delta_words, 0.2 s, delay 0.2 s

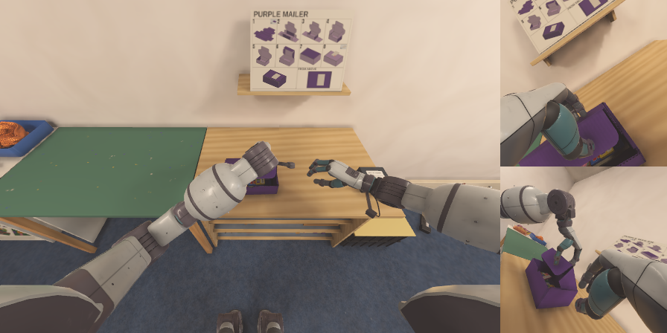R 265 571 422, -49 77 41, -59 -64 49, 22, tips 22 36 153, 30 79 155, 6 79 155. L 53 576 494, 1 99 16, 0 16 -99, 52, tips 21 -21 153, 30 -93 155, 6 -94 154. Base. Head 0 50. Camera 1542, 0 77 64, 100 0 0

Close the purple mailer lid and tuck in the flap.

R right 0t500500500m500500500 L down 25 near 13 tipaway 11 close 15t500494500i500503500m500502500 B500500500
